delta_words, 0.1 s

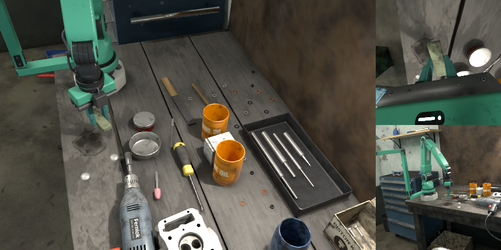R -226 694 680, 0 100 2, 77 -1 64, 27. Camera 771, 2 72 69, 100 -3 0

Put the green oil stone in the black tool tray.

R right 48 up 13 near 2 ccw 4 close 27
